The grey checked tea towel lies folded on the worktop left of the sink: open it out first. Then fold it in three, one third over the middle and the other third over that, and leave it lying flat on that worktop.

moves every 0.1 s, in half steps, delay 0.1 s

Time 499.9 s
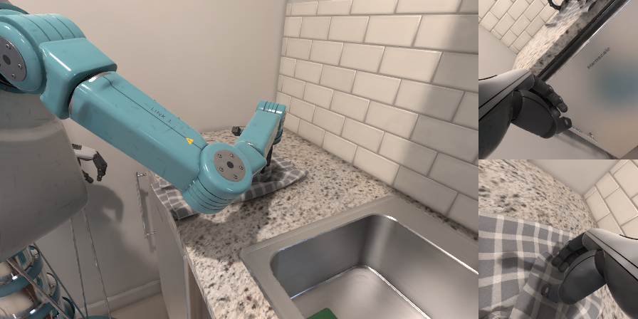C527 R522597428500600499522500598034t515522624i521572625m504571625e491556338 L385616429516598507410518459010t515466624i521441625m504440625e287582393

R500504500i500495499m500497499
R500504500t500505499
R500504500t500501500i500499500m500498500
Rt499498501
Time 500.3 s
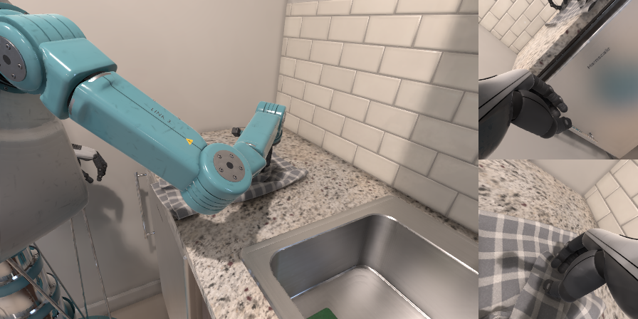C527 R522598428500600500522500598023t516530623i521567624m504568624e491557338 L385616429516598507410518459010t515466624i521441625m504440625e287582393

Ri500501501m500500501
hold
Rm500499500
Ri500499500
hold
R500502500
hold
R500504500
hold
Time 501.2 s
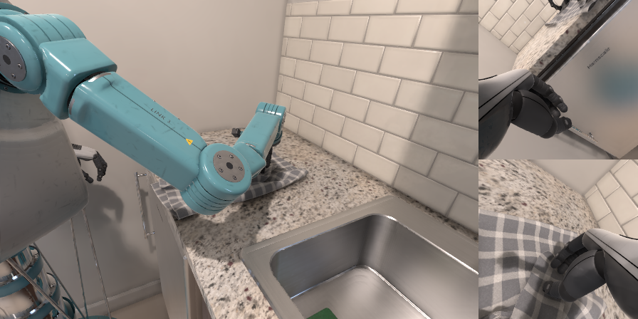C527 R522598428500600500522500598025t515527624i521567625m504567625e491557338 L385616429516598507410518459010t515466624i521441625m504440625e287582393

R500502500
R500502500
hold
hold
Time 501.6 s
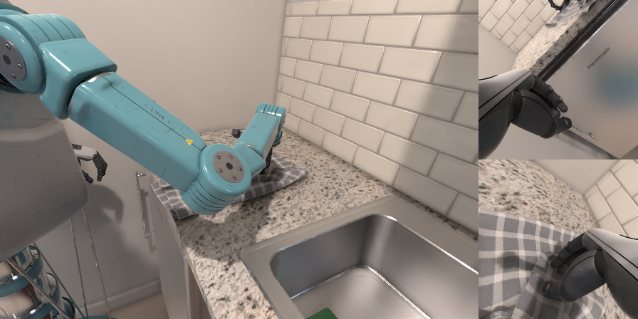C527 R522599428500600500522500598025t515527624i521567625m504567625e491557338 L385616429516598507410518459010t515466624i521441625m504440625e287582393

hold
R500502500
hold
R500504500
hold
R500504500
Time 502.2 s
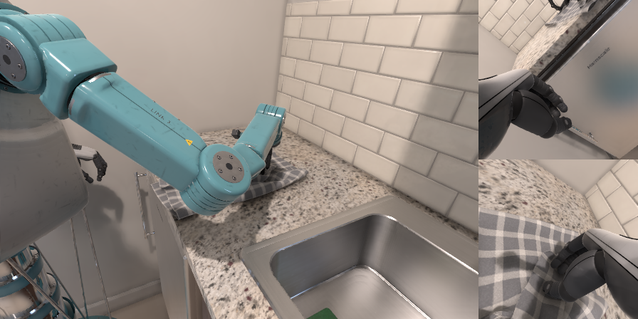C527 R522599428500600500522500598025t515527624i521567625m504567625e491557338 L385616429516598507410518459010t515466624i521441625m504440625e287582393

hold
hold
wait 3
R500502500
hold
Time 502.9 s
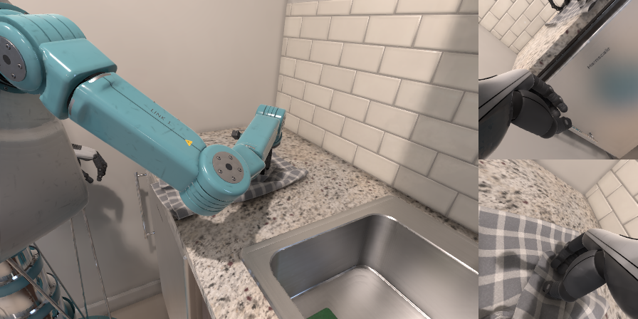C527 R522600428500600500522500598025t515527624i521567625m504567625e490557338 L385616429516598507410518459010t515466624i521441625m504440625e287582393

hold
R500502500
hold
hold
hold
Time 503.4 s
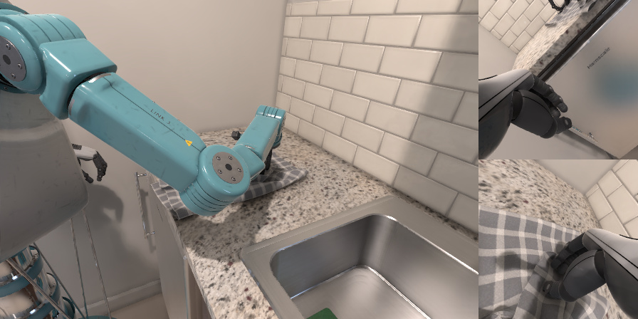C527 R522600428500600500522500598025t515527624i521567625m504567625e490557338 L385616429516598507410518459010t515466624i521441625m504440625e287582393

hold
R500502500
hold
hold
R500502500
R500504500
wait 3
Rt500504499i500498500m500498500
R500504500502500501500t501514497i500491498m500495499
Rt502524492i499485495m500492497
R501502498t503526490i499483494m501491497
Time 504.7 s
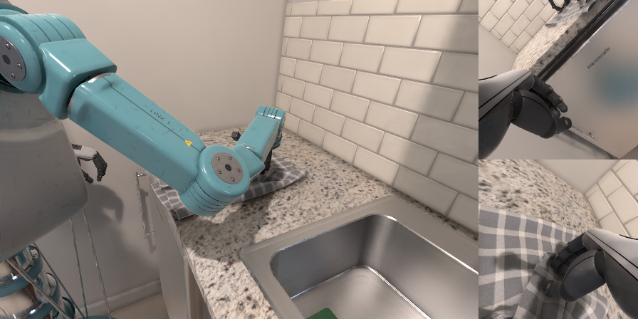C527 R522601428500600500522500598019t515531623i521564625m504565625e490558338 L385616429516598507410518459010t515466624i521441625m504440625e287582393

Ri499488496m501492498
R500500500
R500502500t502515493i500488496m500496499
R500504500t502517493i500487495m500496499
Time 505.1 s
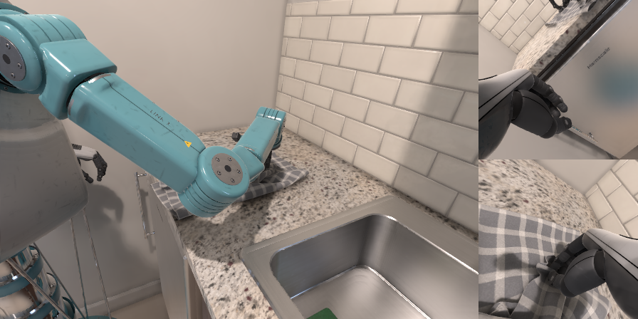C527 R522601427500600501522499598000t516543620i520557623m505556622e490558338 L385616429516598507410518459010t515466624i521441625m504440625e287582393

R500506500i500486495m500496499
Rt502518492m500496499
R500506500500500500500i500485494m500495498
Rt502519491i499484494m500495498
R498504499
hold
Rt503520491m500495499
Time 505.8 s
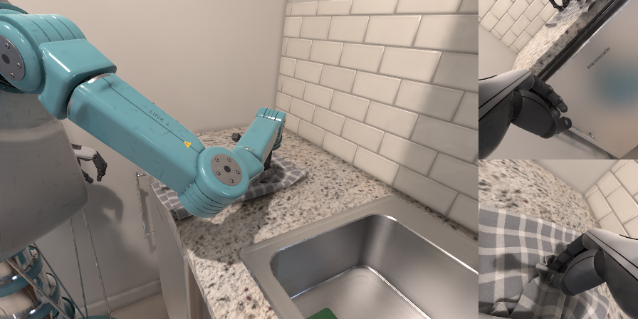C527 R522601428500600501522499598000t516543621i520556624m505554622e490558338 L385616429516598507410518459010t515466624i521441625m504440625e287582393

hold
Ri501484493m500495498
Rt503521490i501483493
R500504500
Rm500495498
Rt502521490
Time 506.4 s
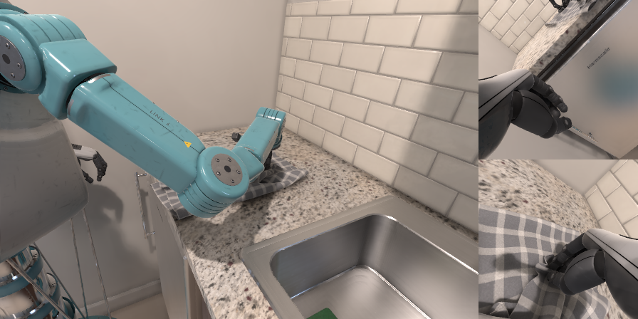C527 R522601428500600501522499598000t517544622i522556624m504553623e490558338 L385616429516598507410518459010t515466624i521441625m504440625e287582393

hold
Ri497483493m501495498
R500496500500500500500
R502488501t502522490
R504478501500502500500i501482492m500494497
R506464502502506501500
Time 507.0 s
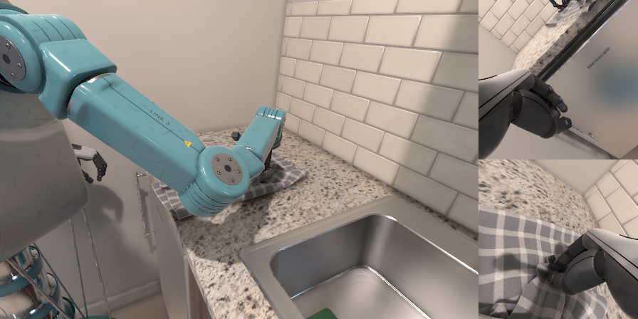C527 R522600428500600501522499598000t515543622i518556625m505552623e490558338 L385616429516598507410518459010t515466624i521441625m504440625e287582393

R507454504502508501500i501481492
R510452508501512498500t503523489
R513454511501514498500
R513456513502514501500
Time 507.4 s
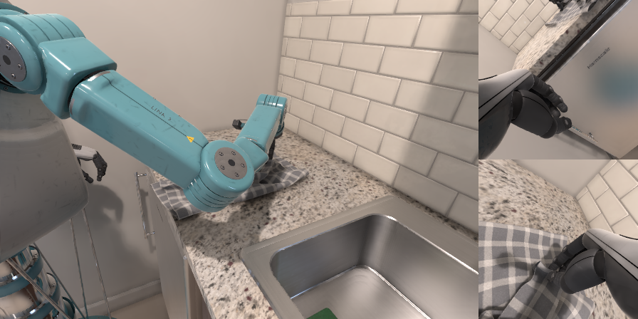C527 R523591429501600502528498596000t516544622i521556625m504552623e492555338 L385616429516598507410518459010t515466624i521441625m504440625e287582393

R513458511502514501500i499480491m501493497
R511466510503512499500
R508476507500508500500
R503488503500504500500
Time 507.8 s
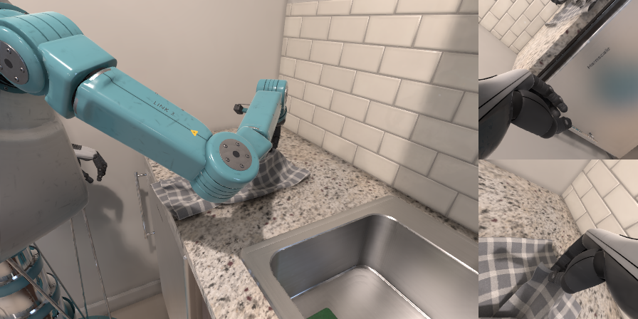C527 R526583431501600503537497593000t515544622i516557625m504552624e494553341 L385616429516598507410518459010t515466624i521441625m504440625e287582393

hold
R500500500
hold
hold
R504488508500506500500
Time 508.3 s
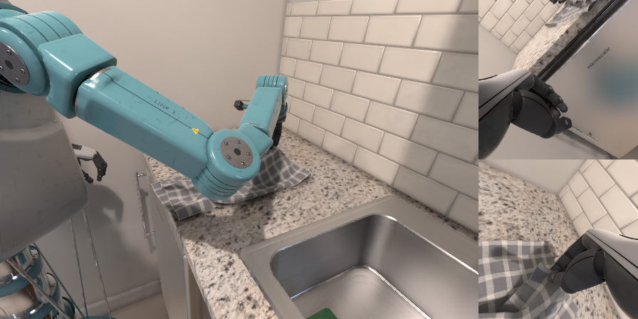C527 R526581431501600503539497592000t515544623i516557625m505552624e494552342 L385616429516598507410518459010t515466624i521441625m504440625e287582393

R509476516503512499500
R513468523505518497500
R513468530505524497500
R510480539503528497500
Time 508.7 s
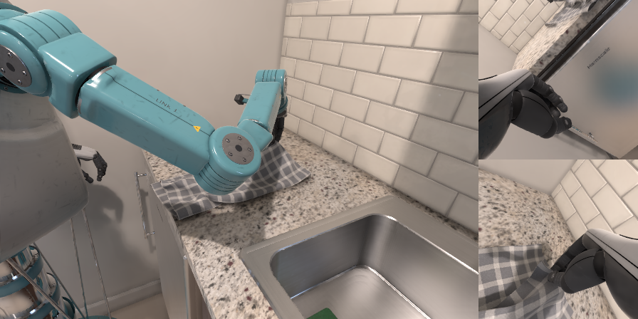C527 R528578434502600504544495590000t515544623i517557625m505552624e495551345 L385616429516598507410518459010t515466624i521441625m504440625e287582393

R503498547503530497500
R500514551503528497500
R499524548503526497500
R496530543503524497500
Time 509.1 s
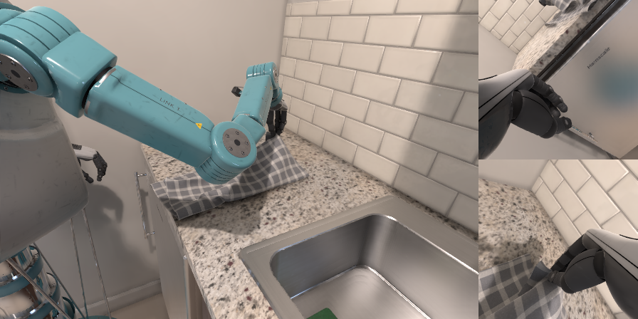C527 R529576444505600506563492577000t515544623i517557625m505552624e493553356 L385616429516598507410518459010t515466624i521441625m504440625e287582393

R495534540503522497500
R496538537503520499500
R497542533501516498500
R497538527501514498500
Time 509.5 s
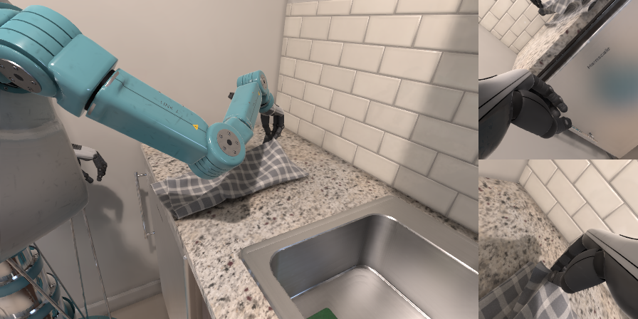C527 R529583452507599507575490566000t515544623i517557625m505552624e488557365 L385616429516598507410518459010t515466624i521441625m504440625e287582393

R498530518500510500500
R499516510500506500500
hold
hold
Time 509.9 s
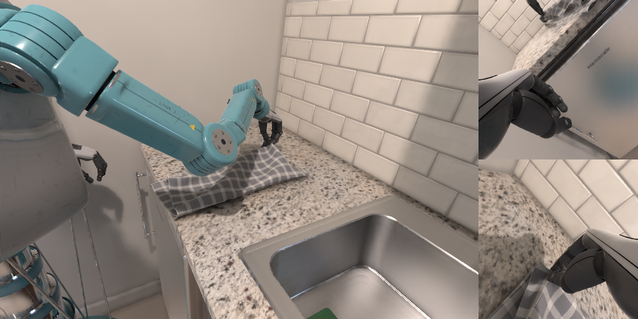C527 R529589457508599506580490560000t515544623i517557625m505552624e485559370 L385616429516598507410518459010t515466624i521441625m504440625e287582393

R500500500
hold
R501502503
R506506506501502498500
R513510513503504499500
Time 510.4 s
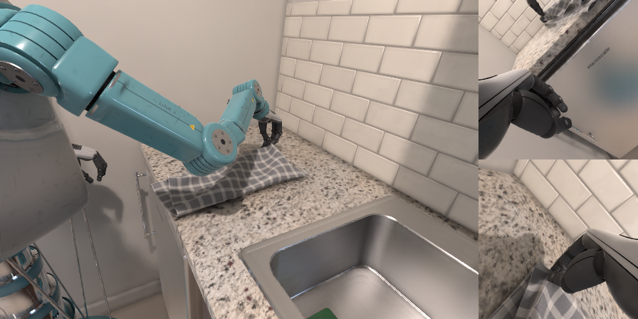C527 R529589457508599506580490560000t515544623i517557625m505552624e485559370 L385616429516598507410518459010t515466624i521441625m504440625e287582393

R519514519503506499500
R520518522501506498500
R519522519501506498500
R515522518
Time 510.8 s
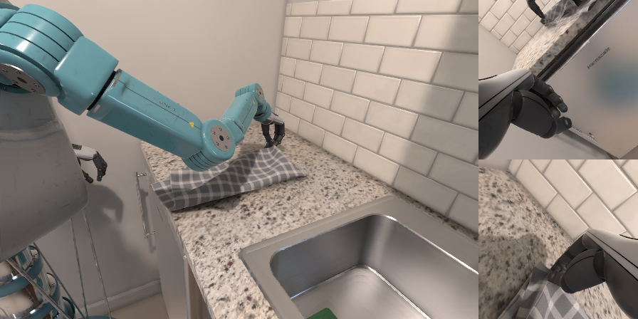C527 R532592460510599506582488556000t515544623i517557625m505552624e483558375 L385616429516598507410518459010t515466624i521441625m504440625e287582393

R514522515501504498500
R510522514501504498500
R506514508
R504506501500502500500
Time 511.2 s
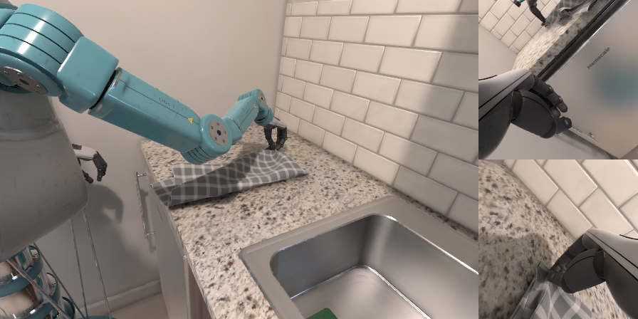C527 R535597464510599507583488554000t516544623i517557625m505552624e481557380 L385616429516598507410518459010t515466624i521441625m504440625e287582393

R500500500
hold
hold
hold
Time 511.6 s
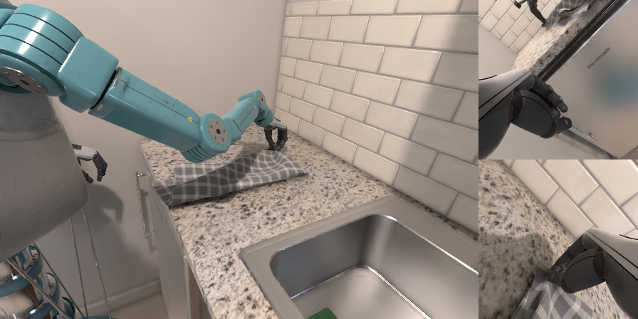C527 R535597464511599506584488553000t516544623i517557625m505552624e481557380 L385616429516598507410518459010t515466624i521441625m504440625e287582393

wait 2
R492502493499500502500
R484502486499500504500
R477500480498500506500
R475500479496500505500
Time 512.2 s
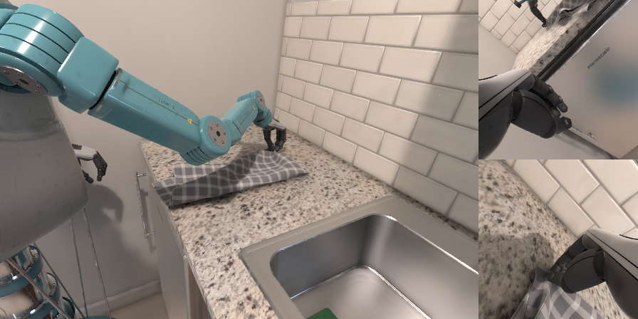C527 R534598463510599506584489553000t516544623i517557625m505552624e481558379 L385616429516598507410518459010t515466624i521441625m504440625e287582393

R476502477496500505500
R475504479496500507500
R477504480496500507500
R480502483496500505500
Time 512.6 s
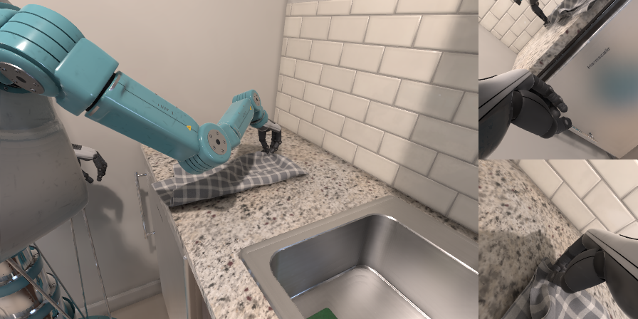C527 R528598458505600504584494554000t516544623i517557625m505552624e482561374 L385616429516598507410518459010t515466624i521441625m504440625e287582393

R487502489
hold
hold
hold
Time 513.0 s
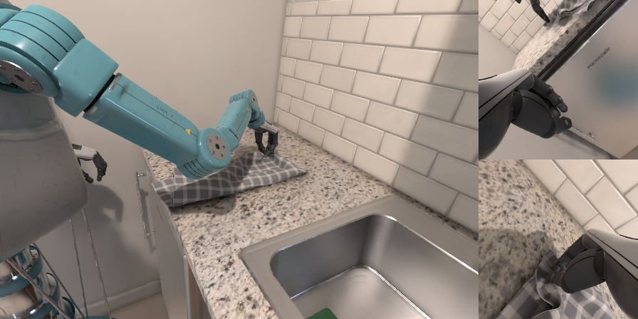C527 R525599455503600502584496554000t516544623i517557625m505552624e481562372 L385616429516598507410518459010t515466624i521441625m504440625e287582393

R500500500501500498500
R499502502504500495500
R499508502504500493500
R500516500504500493500
R500518500504500495500
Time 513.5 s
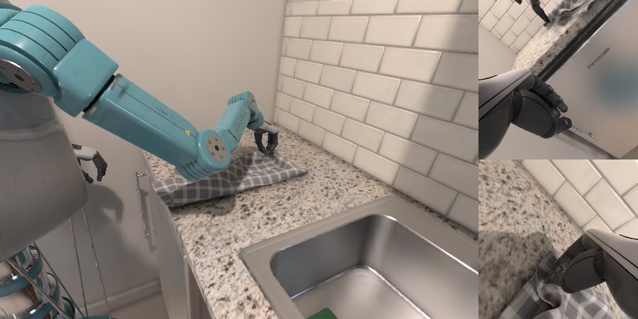C527 R525599456506600504584493554000t516544623i517557625m505552624e481563371 L385616429516598507410518459010t515466624i521441625m504440625e287582393

hold
R500506500
hold
R500506500
hold
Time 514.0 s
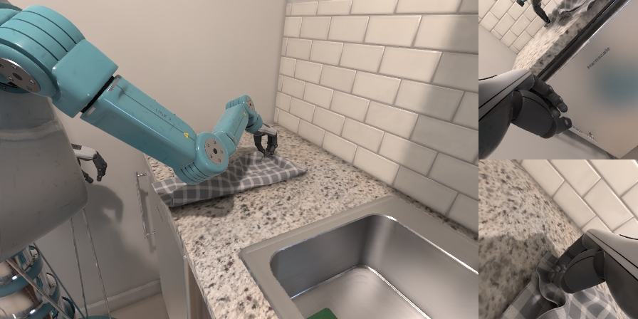C527 R525600456509599506584490553000t516544623i517557625m505552624e480564370 L385616429516598507410518459010t515466624i521441625m504440625e287582393

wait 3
R502506501497500501500t503519490i503481492m500496497
R505506504496500505500t501502498i503494497m499507500
R507506504495500509500t499482502i503512500m499515502
R507504504496500507500t498475502i502517500m500519502
R505504504496500505500t499473502i502520500m500515501
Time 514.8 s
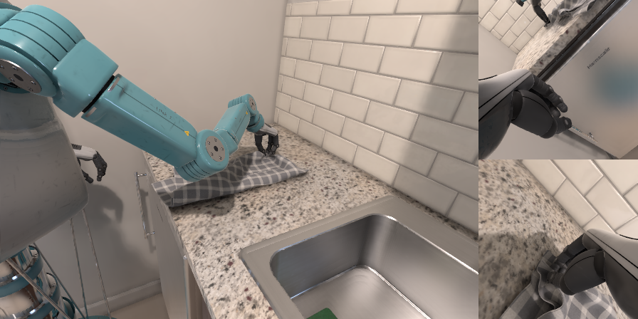C527 R526601456505600504584493554002t516541622i520558625m504558624e481563372 L385616429516598507410518459010t515466624i521441625m504440625e287582393

R503506503496500505500t499476501i501510500m500511500
R506508502496500505500t500481500
R506508502497500503500t500486500m500503500
R505506504497500501500
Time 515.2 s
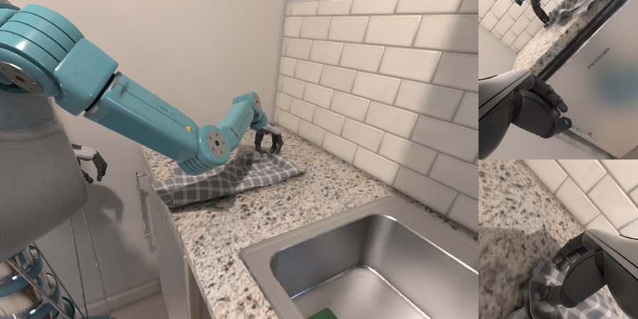C527 R527600457502600502584497554044t515517624i522576625m504575625e481561374 L385616429516598507410518459010t515466624i521441625m504440625e287582393

R503506503497500501500
R504506501t500497500
R506506502499500502500t500500501
R506506502t500502501
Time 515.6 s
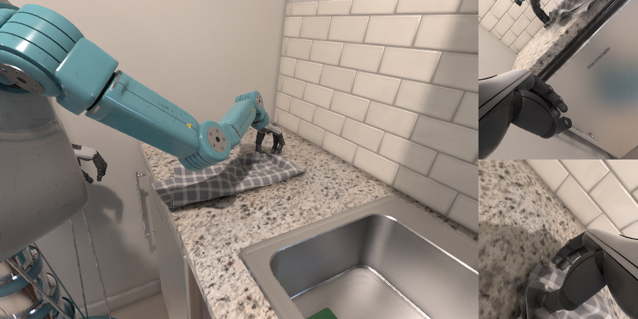C527 R528600458501600501584499554051t515510624i522576625m504575625e481560376 L385616429516598507410518459010t515466624i521441625m504440625e287582393

R507506504t500505501
R506508502498500499500t500507500
R504508501t500509500
R502508501500500500500t500510500
